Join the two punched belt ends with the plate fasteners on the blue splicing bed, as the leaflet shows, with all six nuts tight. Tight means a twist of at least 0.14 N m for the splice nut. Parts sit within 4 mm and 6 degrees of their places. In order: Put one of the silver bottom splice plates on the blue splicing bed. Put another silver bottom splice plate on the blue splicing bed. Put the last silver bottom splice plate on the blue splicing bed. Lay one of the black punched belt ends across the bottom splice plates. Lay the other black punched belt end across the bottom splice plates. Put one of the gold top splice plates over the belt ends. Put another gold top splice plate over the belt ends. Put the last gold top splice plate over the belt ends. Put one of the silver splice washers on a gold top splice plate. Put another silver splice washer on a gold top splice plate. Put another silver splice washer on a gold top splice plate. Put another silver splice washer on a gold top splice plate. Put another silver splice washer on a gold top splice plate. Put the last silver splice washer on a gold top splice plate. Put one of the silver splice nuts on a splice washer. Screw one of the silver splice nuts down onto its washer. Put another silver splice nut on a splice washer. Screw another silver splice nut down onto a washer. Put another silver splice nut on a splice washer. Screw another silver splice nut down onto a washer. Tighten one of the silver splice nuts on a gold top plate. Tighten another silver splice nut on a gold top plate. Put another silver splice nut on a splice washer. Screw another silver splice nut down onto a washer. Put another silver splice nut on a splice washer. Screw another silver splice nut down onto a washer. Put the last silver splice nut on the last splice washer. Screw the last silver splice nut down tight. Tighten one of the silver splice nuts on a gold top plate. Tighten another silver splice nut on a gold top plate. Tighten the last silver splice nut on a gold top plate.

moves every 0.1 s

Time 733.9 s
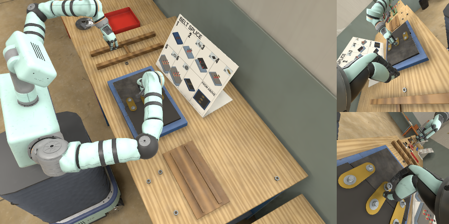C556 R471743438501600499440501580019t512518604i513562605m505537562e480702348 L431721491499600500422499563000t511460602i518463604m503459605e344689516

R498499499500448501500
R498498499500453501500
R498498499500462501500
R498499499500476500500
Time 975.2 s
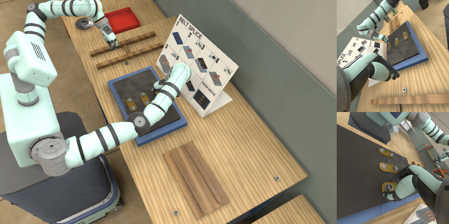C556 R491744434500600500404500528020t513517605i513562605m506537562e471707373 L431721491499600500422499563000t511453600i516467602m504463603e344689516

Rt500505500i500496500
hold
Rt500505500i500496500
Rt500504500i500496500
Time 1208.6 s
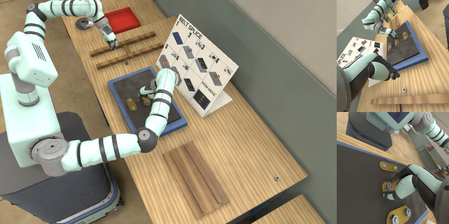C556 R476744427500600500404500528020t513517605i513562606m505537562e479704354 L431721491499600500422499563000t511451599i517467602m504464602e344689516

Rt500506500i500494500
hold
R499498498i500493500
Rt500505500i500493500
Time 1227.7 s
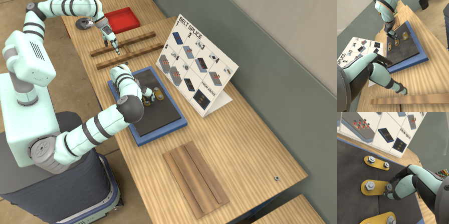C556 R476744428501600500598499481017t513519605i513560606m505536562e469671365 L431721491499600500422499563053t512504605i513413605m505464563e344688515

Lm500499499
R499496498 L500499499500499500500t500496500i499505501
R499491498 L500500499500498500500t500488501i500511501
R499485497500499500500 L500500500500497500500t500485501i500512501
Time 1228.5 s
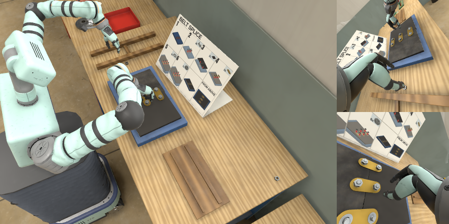C556 R476735422501600500600499496017t513519605i513560606m505536562e470666356 L433723492499600500415499552027t513487605i513432606m505464562e343688515

R501492479500483501500 L503505503500491500500t500501500i500501500
R502494478500483501500 L504505503500489500500t500495499i500506499m500500499
R502494478500483500500 L504506502500488500500t500499500m500499500
R502493478500483500500 L504506502501488500500t500496500i500505500
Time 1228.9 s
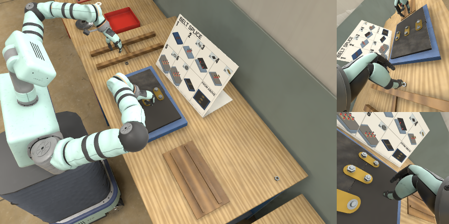C556 R477733414500600500598500519017t513519605i513560606m505536562e474669339 L434726494499600500408499539020t513484604i513438605m505464562e342688515

R501493478500483500500 L504506503501488499500t500498500i500502500
R501494478500483501500 L505506503500488499500t500491499i500508499m500500498
R502494479500482501500 L504507504500488500500t500499500i500501500m500501500
R502494479500482500500 L504507504500488500500t500494499i500506499m500500499
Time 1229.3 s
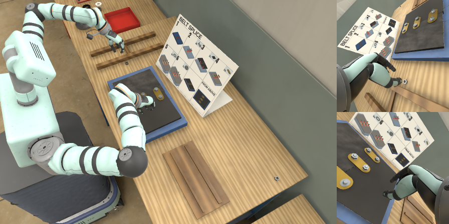C556 R478730404500600500588500548017t513519605i513560605m505536562e474674321 L437730496499600499402499519013t513479604i513443605m505464561e342688515

R502494479500483500500 L505507503501488500500t500503500i500497500m500500501
R501494479500483500500 L505507502501488500500
R501495479500483500500 L505506503500488499500i500497501
R501495479499483501500 L505506503500489499500
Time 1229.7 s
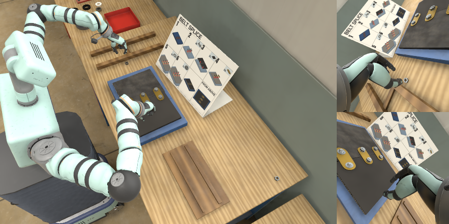C556 R479728394500600500572500569017t513519605i513560605m505536562e469677305 L440734498500600499400500501016t513481604i513440605m505463562e344690516

R501494479499482501500 L504507504501489500500
R502494478500482500500 L503507504501488500500
R502494478500483500500 L503507504500488499500
R501494479500483500500 L504508503500488499500
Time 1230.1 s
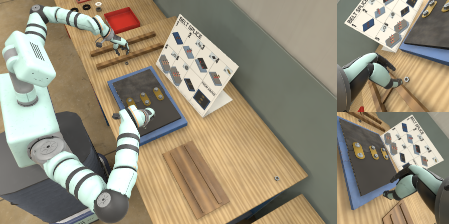C556 R480726386500600500554500584017t513519605i513560605m505536562e461679292 L441737499500600499401500485016t513481604i513440606m505463562e346691516

R501494479500482500500 L504510503501488500500
R502494479500482500500 L504512503501489500500
R502494479500482500500 L503515503500490500500
R501495480499483500500 L502517502500492500500
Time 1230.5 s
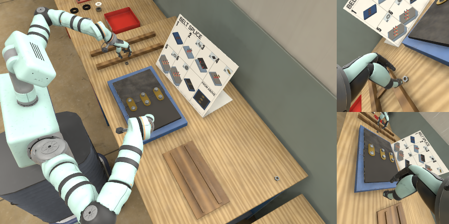C556 R481724376500600500526500597017t513519605i513560605m505536562e454679284 L444744501500600500406500467016t513481604i513440606m505463562e350695517

R501495480499484500500 L501516501501495500500
R501494481500485500500 L500515500
R501495484500486500500 L499514499
R500496487500489500500 L499511500
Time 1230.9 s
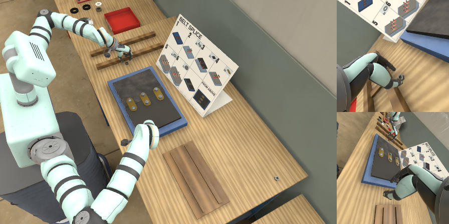C556 R481722368500600501504499600017t513519605i513560605m505536562e450679280 L444752501500600500407500464016t513481604i513440606m505463562e351698517

R500497489500492500500 L500509500
R500497492499494500500 L500505500
L499501500
R499499499500499500500
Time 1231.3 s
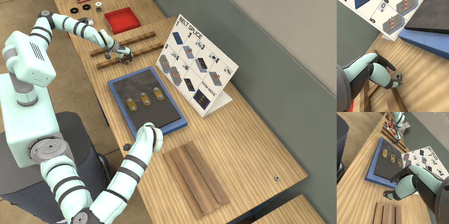C556 R482722366500600500497500600017t513519605i513560605m505536562e448679279 L444754502500600500407500464016t513481604i513440606m505463562e352700517

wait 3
L499499500
hold
R499499500
hold
R499499500
hold
hold
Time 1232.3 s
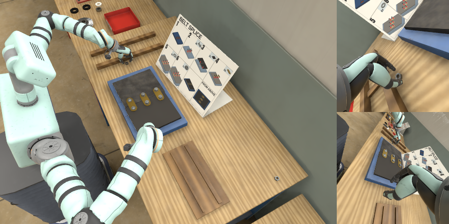C556 R482722366500600500497500600017t513519605i513560605m505536562e449679280 L444754502500600500407500464016t513481604i513440606m505463562e352700517

L499501500
L498503500
L498503500
L499502500
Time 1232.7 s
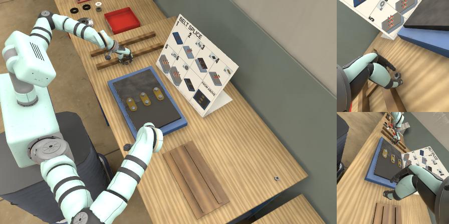C556 R482722366500600500497500600017t513519605i513560605m505536562e449679280 L444756502500600500407500464016t513481604i513440606m505463562e352701518

L500501500
L500501500
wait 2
Lt500497500i500503500
Lt500495500i500505500
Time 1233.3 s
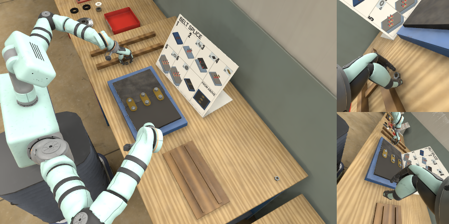C556 R482722366500600500497500600017t513519605i513560605m505536562e449679280 L444756502500600500407500464016t513481604i513441606m505463562e352701518

hold
Lt500496500i500506499
Lt500497500i500506499
Lt499497500i500506500
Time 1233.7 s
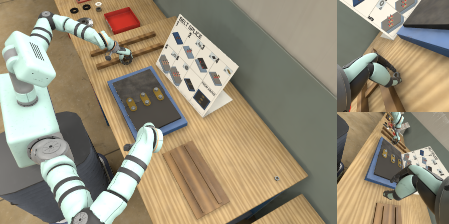C556 R482722366500600500497500600017t513519605i513560605m505536562e449679280 L444756502500600500407500464008t513476604i513446605m505463562e352701518

Lt499497500
Lt499500500i500501500
Lt501496499i501504498m500500499
Lt501494498i501506497m500500497
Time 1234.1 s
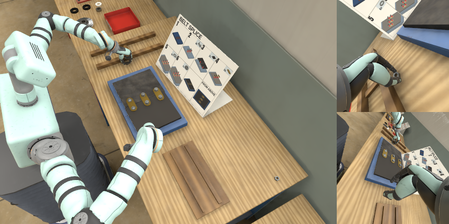C556 R482722366500600500497500600017t513519605i513560605m505536562e449679280 L444756502500600500407500464007t512475604i513448605m505463562e352701518

Lt501492498i501507498
Lm500500497
Lm500500497
hold
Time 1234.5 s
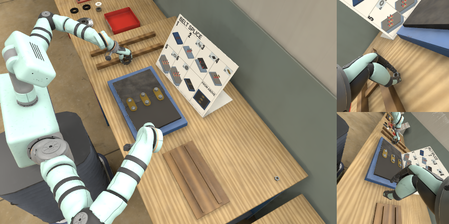C556 R482722366500600500497500600017t513519605i513560605m505536562e449679280 L444756502500600500407500464005t513474604i513449605m505463559e352701518

hold
L499497500m500500497
L499495499
L499492499
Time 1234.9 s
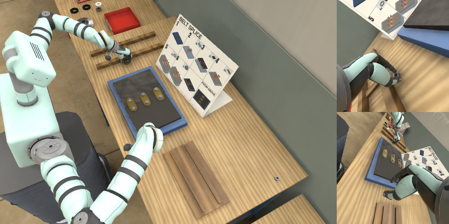C556 R482722366500600500497500600017t513519605i513560605m505536562e449679280 L444755502500600500407500464005t513474604i513449605m505463555e352701518

L498491500
L498493500
hold
hold
hold
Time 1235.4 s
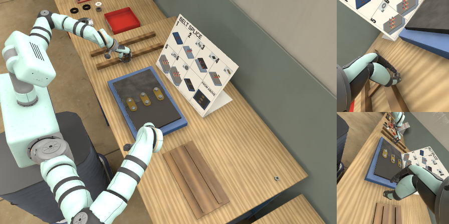C556 R482722366500600500497500600017t513519605i513560605m505536562e449679279 L444753502500600500407500464005t513474604i513449605m505463555e351700517

L500492499
L500483499500502499500
L499477499500503500500
L499472499500503500500
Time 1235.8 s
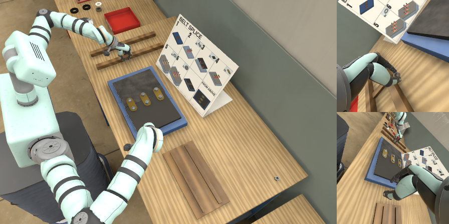C556 R482722366500600500497500600017t513519605i513560605m505536562e449679279 L444748502500600501406500466005t513474604i513449605m505463555e351697517

L500469494500505500500
L502469485500506500500
L504480473499507500500
L505492463499507500500
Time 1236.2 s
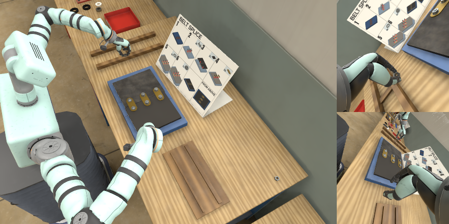C556 R482722366500600500497500600017t513519605i513560605m505536562e449679280 L445736495500600500403500475005t513474604i513449605m505463555e353694517

L505497458500507500500
L505498456500507500500
L505499456500508500500
L506499457500508500500
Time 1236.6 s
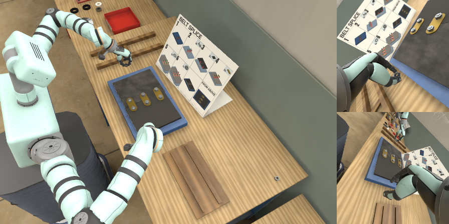C556 R482722366500600500497500600017t513519605i513560605m505536562e449679280 L448736476500600501401500486005t513474604i513449605m505463555e364696516

L506499458499507500500t502493498
L505499458499507500500
L505499459500507500500
L505498459500507499500
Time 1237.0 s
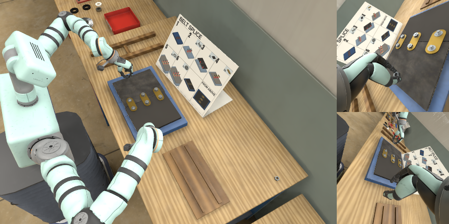C556 R482722366500600500497500600017t513519605i513560605m505536562e449679280 L451736458500600500400500497005t514474604i513449605m505463555e378698513

L505498459499507499500
L505498459499507500500
L504499463500507500500
L503500468500506500500
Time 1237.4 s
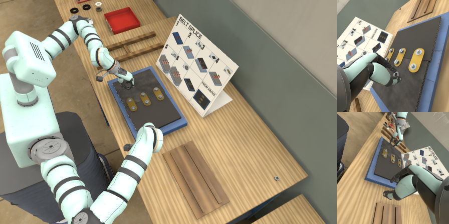C556 R482722366500600500497500600017t513519605i513560605m505536562e449679279 L454736440500600500400500507005t514474604i513449605m505463555e393699506

L502503474500505500500
L501506480499504499500
L500507489499503499500t500494499
L499507497
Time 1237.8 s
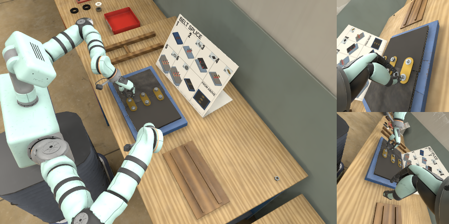C556 R482722366500600500497500600017t513519605i513560605m505536562e449679279 L455739431501600500401500513005t514474604i513449605m505463555e399701502

L498504500
hold
hold
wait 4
L498498501
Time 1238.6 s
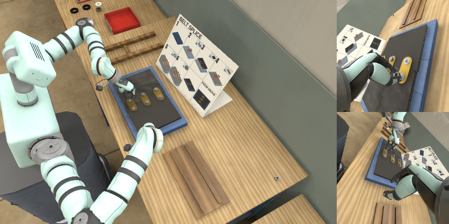C556 R482722366500600500497500600017t513519605i513560605m505536562e448679279 L455740431501600500401501514005t514474605i513449605m505463555e399702502

hold
hold
L499500501
L499501500
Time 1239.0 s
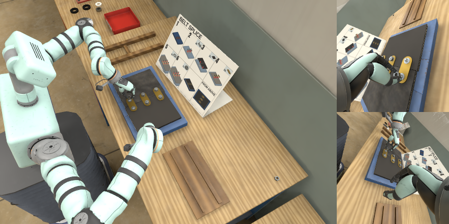C556 R482722366500600500497500600017t513519605i513560605m505536562e449679279 L455741431501600500401501514005t514474605i513449605m505463555e399702502

hold
L498500500
L498501501
L499501501
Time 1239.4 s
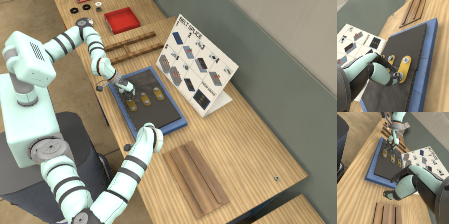C556 R482722366500600500497500600017t513519605i513560605m505536562e449679279 L455742431501600500401501514005t514474605i513449605m505463555e399703502

L499501500
L498501500
hold
L498500500
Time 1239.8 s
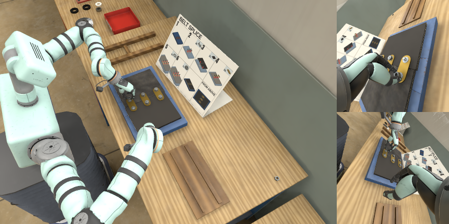C556 R482722366500600500497500600017t513519605i513560606m505536562e449679279 L455742431501600500401501514005t514474605i513449605m505463555e399704502

L499501500
L499501501t499494498
L499500501
hold
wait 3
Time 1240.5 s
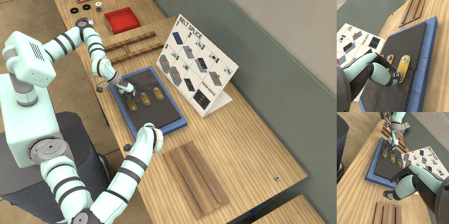C556 R482722366500600500497500600017t513519605i513560605m505536562e449679280 L455743431501600500401501514005t514474604i513449605m505463555e399704502

L499499501500509500500t499490497i501510497m500499499
L499499501500518500500
L499499501500526500500
L499499501500532500500i502511496m500500499
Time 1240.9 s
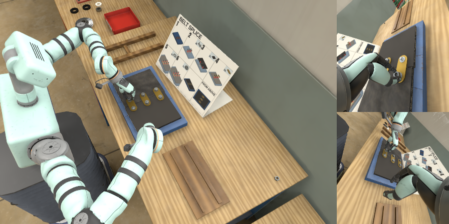C556 R482722366500600500497500600017t513519605i513560605m505536562e449679280 L455743431500600500407500537005t514474604i513449605m505462554e396707504

L499500500500535500500
L499500500500536500500e498514501
L499499501500536500500t500490497e502515497
L499499501500536500500
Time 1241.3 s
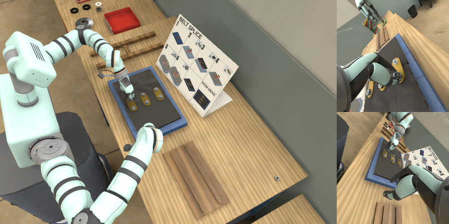C556 R482722366500600500497500600017t513519605i513560606m505536562e449679279 L455743431500600501440499580005t513474604i513449605m505462553e395712504

L499499500500536500500
L499499500499535500500
L499499501499535500500
L499499501500534500500
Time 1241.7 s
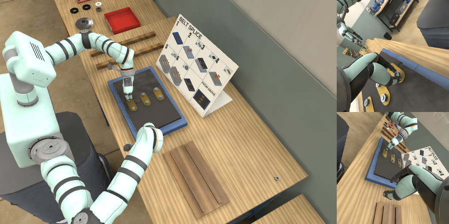C556 R482722366500600500497500600017t513519605i513560605m505536562e449679279 L455743431500600500489500599005t513474604i513449605m505462553e400715500

L499499501501529500500
L499499501500521500500
L499499501500511500500
hold
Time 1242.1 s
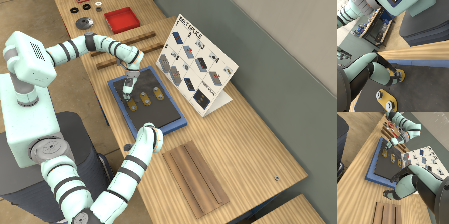C556 R482722366500600500497500600017t513519605i513560605m505536562e449679279 L455743431500600500522500598005t513474604i513449605m505462553e405714495

hold
Lt500493498i501508498
Lt500497499i500503499
L498499500t500501500i500499500
Lt500501500i500499500
Lt500502500i500498500
Lt500502500i500498500
Lt500506500i500494500m500500501
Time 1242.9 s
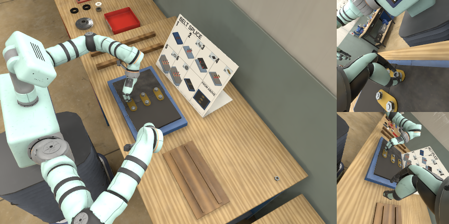C556 R482722366500600500497500600017t513519605i513560606m505536562e448679279 L454743431500600500522500598010t513477604i513446605m505462553e405714495

Lt500506500i500493500m500500503
Lm500500505
Lm500500505
L499499501500499499500m500500505
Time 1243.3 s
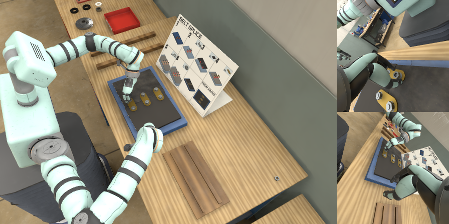C556 R482722366500600500497500600017t513519605i513560605m505536562e448679279 L454743431500600500522500598018t513482604i513440605m505462557e405714495

L499499501500489499500m500501504
L499499501500476500500m500501503
L498498501500463500500m500501502
L498498500500453500500
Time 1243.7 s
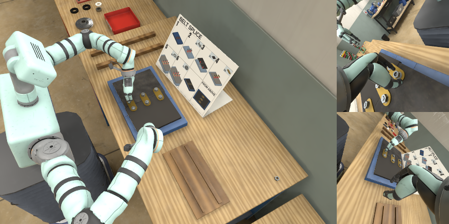C556 R482722366500600500497500600017t513519605i513560605m505536562e448679279 L455744431500600501478499598018t513482604i513439605m505464562e400714500

L499499500499449499500e481493516
L499499500499449499500e487490512
L499498500499449499500e496486505
L499498500500449499500e505484498
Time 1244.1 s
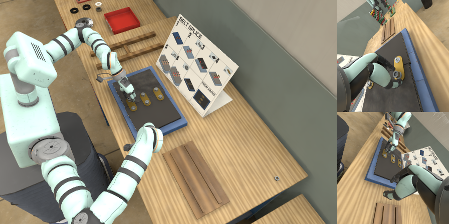C556 R482722366500600500497500600017t513519605i513560605m505536562e449680279 L455744431500600501416500554018t513482604i513439605m505464562e394709505

L499498500500448500500
L499498499499448500500
L499498499500449499500
L499498500501449500500
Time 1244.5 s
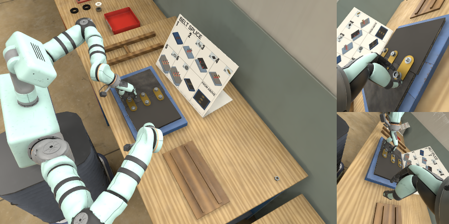C556 R482722366500600500497500600017t513519605i513560605m505536562e449679279 L455744431500600499402500478018t513482604i513439605m505464562e403698498

L499498500501448500500
L499498500501450500500
L498498499501458501500e518452454
L497499499502466501500e505428441
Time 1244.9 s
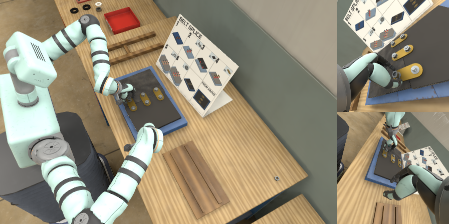C556 R482722366500600500497500600017t513519605i513560605m505536562e449679280 L455744430500600499439499421018t513482604i513439605m505464562e414678480

L497498501501469501500e494419425
L499495502500469500500e489439426
L500494501500471500500e491465437
L500496501500479500500e495485459
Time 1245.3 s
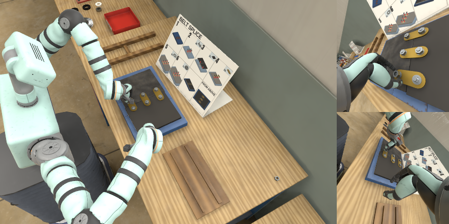C556 R482722365500600501497499600017t513519605i513560605m505536562e449679280 L455743431501600500479500402018t513482604i513439605m505464562e411651450

hold
hold
hold
hold
